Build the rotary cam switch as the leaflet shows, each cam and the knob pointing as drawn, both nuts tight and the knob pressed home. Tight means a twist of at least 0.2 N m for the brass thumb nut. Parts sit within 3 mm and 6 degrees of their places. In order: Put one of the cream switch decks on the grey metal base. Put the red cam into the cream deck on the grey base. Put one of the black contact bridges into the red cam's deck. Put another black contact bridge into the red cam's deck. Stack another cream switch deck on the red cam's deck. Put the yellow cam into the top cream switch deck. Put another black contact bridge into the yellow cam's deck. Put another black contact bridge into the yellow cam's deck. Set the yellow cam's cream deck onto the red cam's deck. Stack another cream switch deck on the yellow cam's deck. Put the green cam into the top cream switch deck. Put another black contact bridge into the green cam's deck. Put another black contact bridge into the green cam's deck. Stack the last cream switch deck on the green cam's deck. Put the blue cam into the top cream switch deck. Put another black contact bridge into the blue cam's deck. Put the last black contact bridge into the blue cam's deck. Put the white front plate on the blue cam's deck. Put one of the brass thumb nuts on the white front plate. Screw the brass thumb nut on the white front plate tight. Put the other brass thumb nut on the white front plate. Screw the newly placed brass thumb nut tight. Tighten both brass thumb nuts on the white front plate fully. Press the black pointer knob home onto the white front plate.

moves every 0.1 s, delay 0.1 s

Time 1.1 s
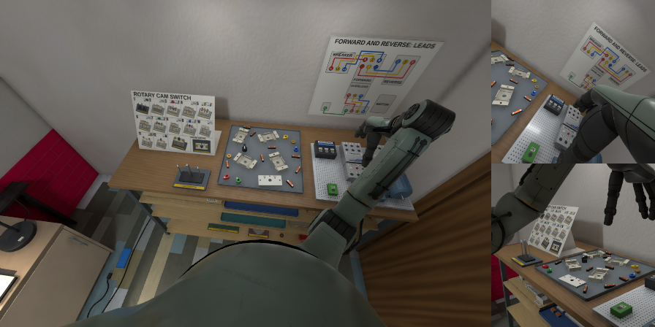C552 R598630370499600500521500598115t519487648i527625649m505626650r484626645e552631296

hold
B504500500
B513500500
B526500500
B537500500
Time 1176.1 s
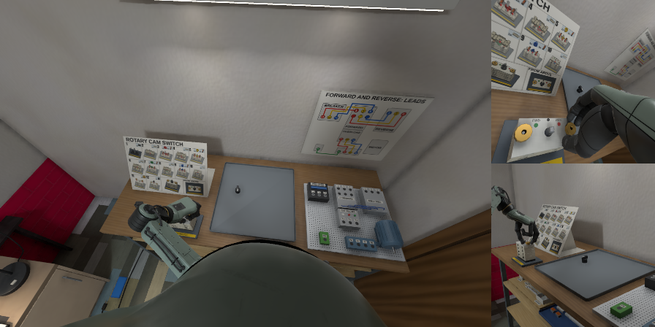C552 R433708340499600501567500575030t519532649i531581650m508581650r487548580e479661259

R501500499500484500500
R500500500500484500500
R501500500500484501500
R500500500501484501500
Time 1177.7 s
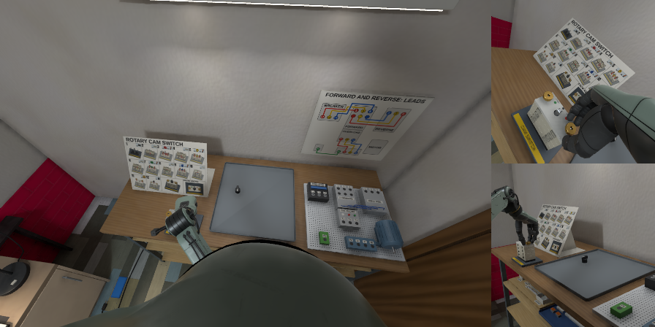C552 R432708340499600500474500596030t519532649i531581650m508581650r487548580e497664245

R501501500500488501500
R501501500500488501500
R501501500500489500500
R500500500500494500500
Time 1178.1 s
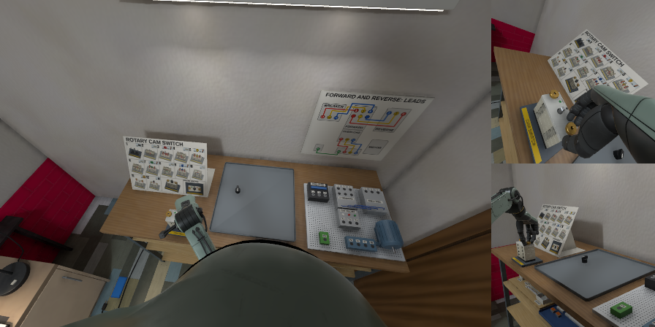C552 R432709340499600499456500590030t519532649i531581650m508581650r487548580e498664244

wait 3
Rt500502500i500499500
Rt500501500m500499500
Rt500504500i500496500m500497500
Rt500505500i500494500m500494500
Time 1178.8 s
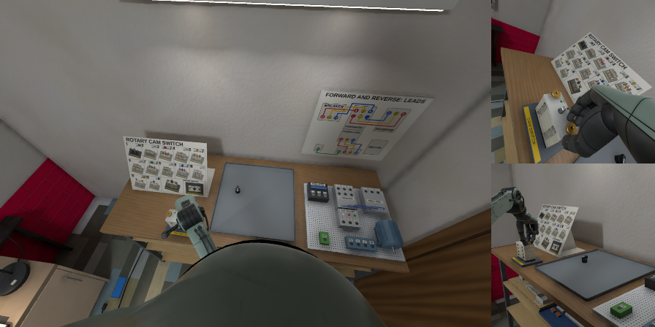C552 R432709340499600499453500588028t520533649i531580650m508580650r487548580e498664244

Rt500505500i500494500m500496500
Rt500505500i500494500m500495500
Rt500501500i500498500m500499500
Rt501508497i499495498m500497498r500500498
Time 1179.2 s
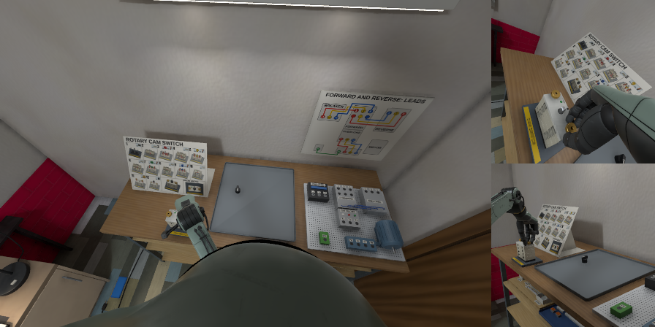C552 R432709340499600499453500588019t520537649i531575651m508576650r487548580e498664244

Rt501516495i498492497m500493497r500500496
Rt502521493i498490496m500491496
Rt502519494r500500496
Rt502519494i499489497m499491497r500500497
Rr500500497
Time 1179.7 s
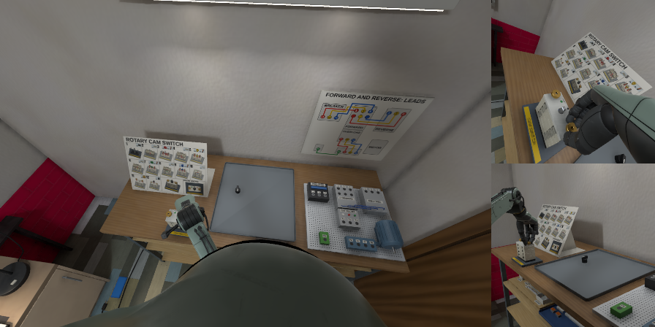C552 R432709340499600499453500588017t520539648i531574650m508575649r487548575e498664244

Rr500501497
hold
Ri498491497r500501497
R501500501500501500500
R501499501500505500500r500501497
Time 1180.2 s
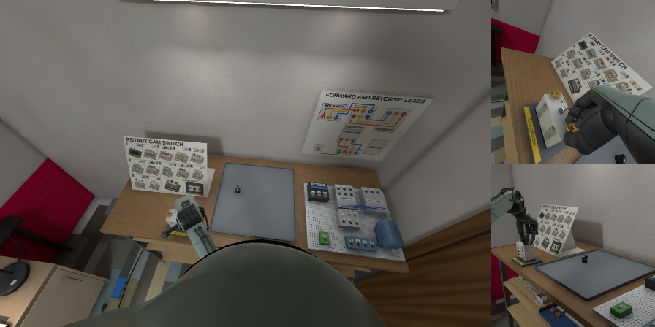C552 R432709340499600499453500588016t520539648i532572650m507575649r487549571e498664244

R501499501500508500500
R501500500500509500500
R501500500500509500500m500491496r500502499
R501500501500510500500
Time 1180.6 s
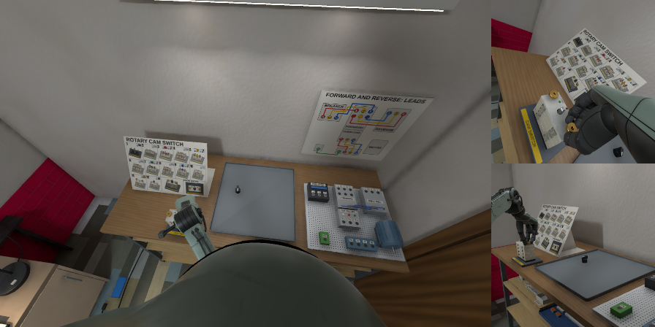C552 R432709340498600499462500592016t519539648i532572650m507575650r487550568e498664244

R501500500500510499500
R501500500500509499500
R502500501500506500500
hold
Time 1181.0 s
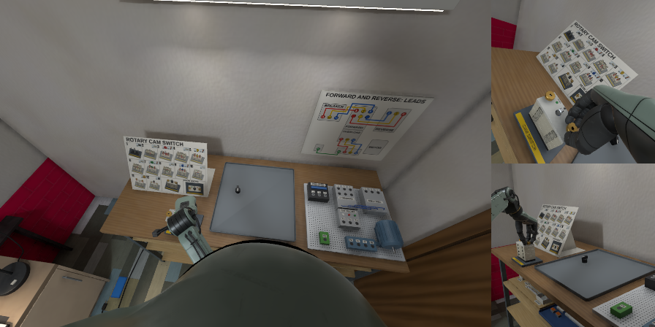C552 R432709340499600500475500597015t518540648i531571650m508576650r486552568e498664245

hold
hold
R502500500500504500500
R502500500500508500500
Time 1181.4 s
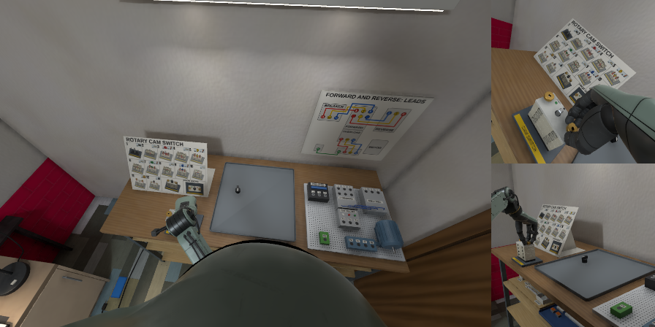C552 R432709340498600500477500597015t518540648i531571650m508576650r486552568e497664245

R502500500499509499500t505518494m500489495
R502500500499509499500
R503500500500510500500
R503500500500510500500
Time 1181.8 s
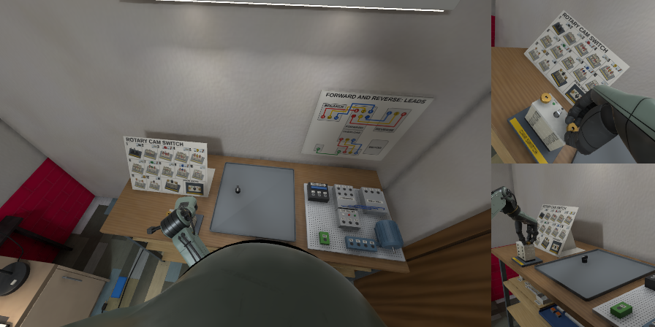C552 R432709340498600500491500600015t519540648i531571649m509577649r486552568e496664246

R502500500500510499500
R503500500500509499500
Rt506518494i498494498m498487495
R502499500500502500500
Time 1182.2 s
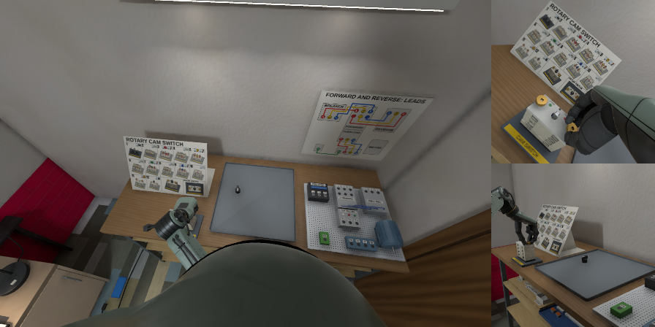C552 R432709340499600500502500600015t518540648i531571649m509577649r486552568e495664247

hold
hold
hold
R502500500500504500500
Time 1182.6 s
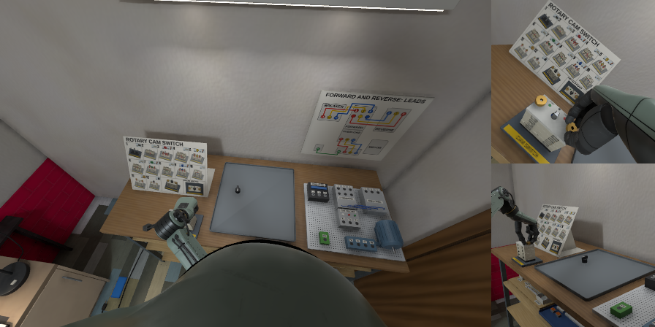C552 R432709340499600500502500600014t519540648i531571650m507576649r486552568e495664247

R502500500500507500500
R501500500499509500500
R501500500499510500500
R502500500500510499500
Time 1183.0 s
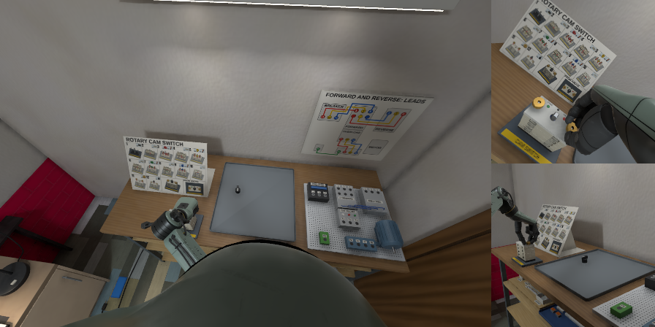C552 R432709340498600500513501599014t518540648i531571650m507576649r486552568e493664248

R502500500500510499500
R502500500500510500500t508518495i498492497m500489496
R502500500500508500500
R502500500500505499500
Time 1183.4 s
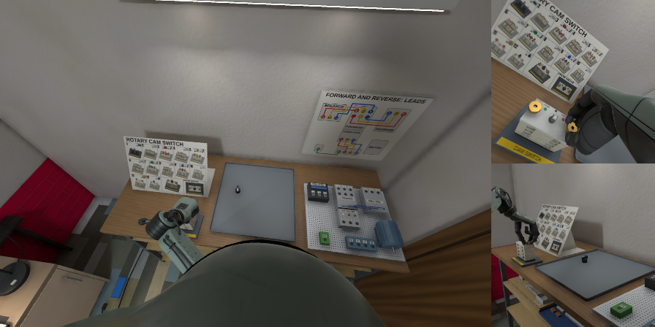C552 R432709340498600501526500597014t517540648i532571649m508576649r486552568e491664250

hold
Rt510519494
hold
hold
R502500500499505500500
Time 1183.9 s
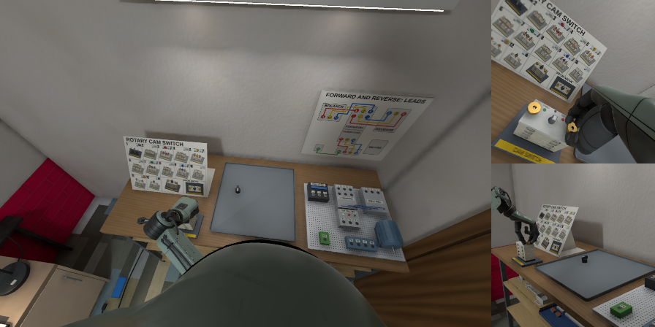C552 R432709340499600501528500596014t517540648i532571649m508576649r486552568e490664251

R502500500500508500500t511519494i497492497
R502500500500509500500
R502500500500510500500
R503500499499511500500m500487495
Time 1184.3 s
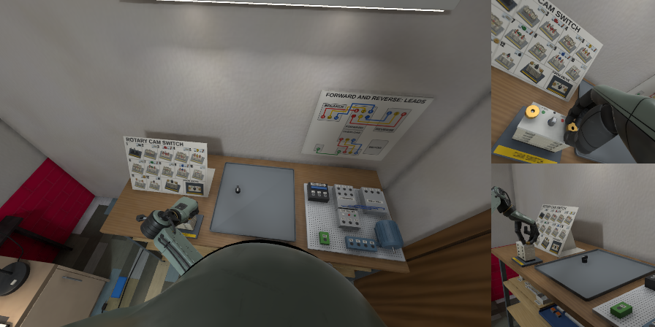C552 R432709340498600501537500593012t524542648i531570649m508576650r486552568e489664252

R503500498499511500500t500516495i498493498m500486495
R503500498500510499500
R504500498500508499500
R504500497
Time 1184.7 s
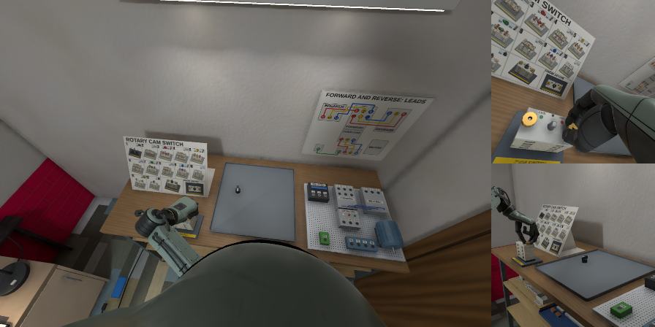C552 R432709340498600501550500586012t524542648i530568649m509576650r486552568e485663255

R504500497499503500500
Rt500516494i499495498m499486494
hold
R504500497500501499500
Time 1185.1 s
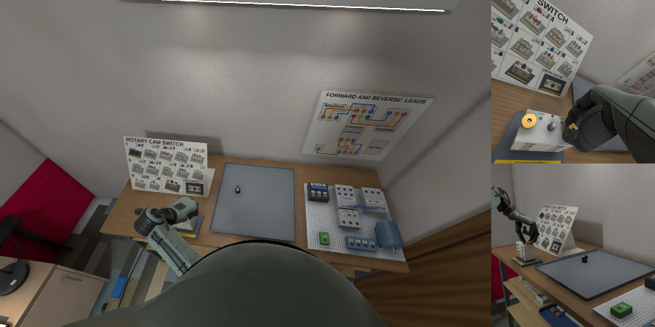C552 R432709340498600500552501585012t524542648i531568649m509577650r486552568e484663255

hold
Rt499516495m499485494
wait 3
Rt498517494i498496499m499485493
Rt498513496i499497499m499488495
Rt500504499i500499500m500496499
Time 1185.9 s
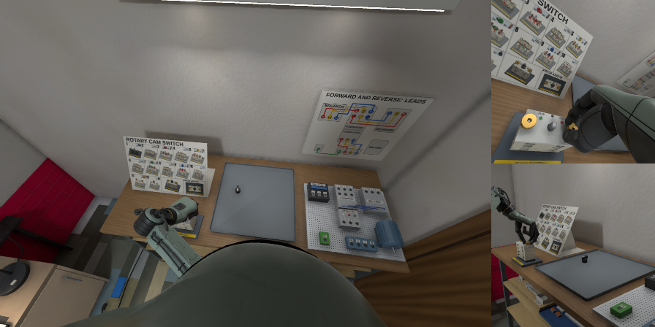C552 R432709340499600501552500585013t523541648i531569649m509578650r486552568e484663255

Rt501500500i500500499m500500501
Rt500499500i500501500m500501500
Rt500499500
Rt499499500i499501500m500500499
Rt499497500i499503500m500502500
Rt498492500i500508500m500506500r500498503
Rt497491500i499509500m500505500r500499506
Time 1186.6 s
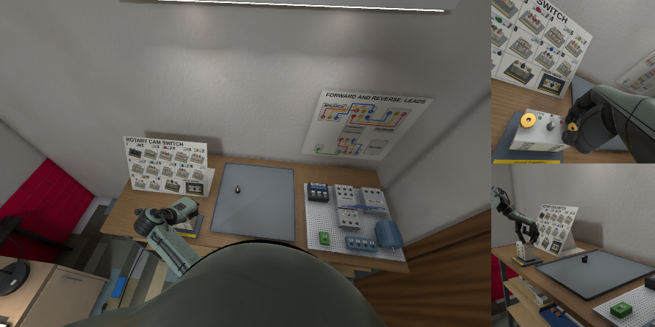C552 R432709340499600501552500585018t524539649i532573650m509579650r486552568e484663255

Rt497494500i499508500m500501500r500499506
Rt498498500i499503500m500498499r500499507
Rm500497499r500499506
Ri500498500r500498505
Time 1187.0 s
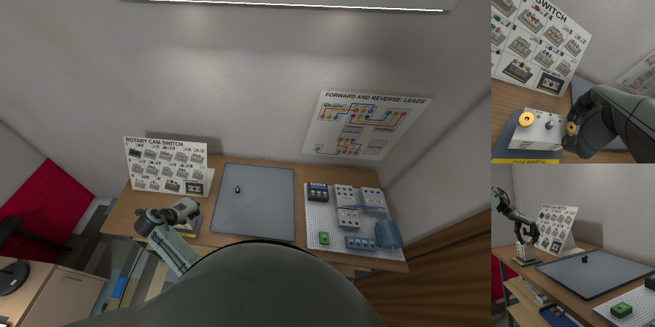C552 R433709340499600501553500585032t520531649i531582650m509583650r487550574e484663256

Rt499500500
hold
hold
R500495500i500501500
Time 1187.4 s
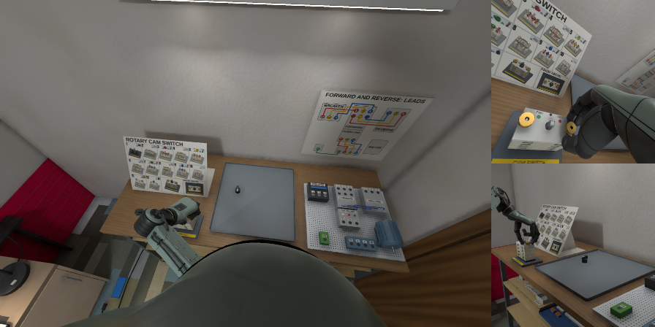C552 R433709340499600500553500585031t520531649i531580650m509581649r487548579e484663256

R500490500t500499500m500501500
R500487500
R498485501500499500500
R495489501500494500500
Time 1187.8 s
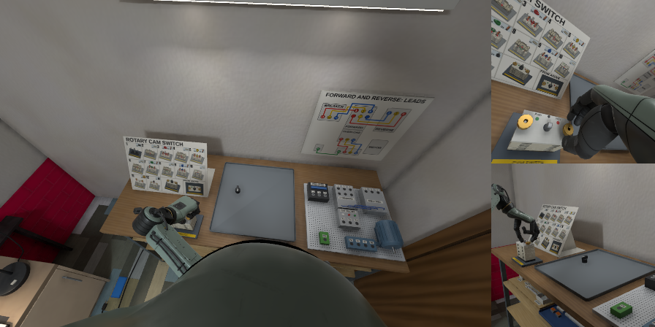C552 R433705340499600501553500585032t519531649i531581650m509582649r487548579e484663256

R492495501500488500500
R491499501500485500500
R490500502500485500500
R489500502500485500500
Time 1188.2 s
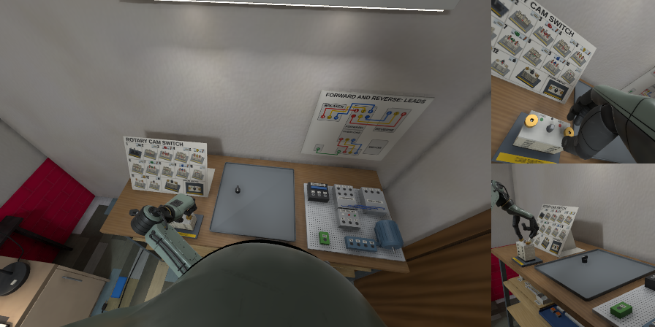C552 R429702340499600500539500592032t519530649i531581650m509582649r487548579e485663255

R489500502500484501500
R489500502500484501500
R489500501500484500500
R490499501500484500500
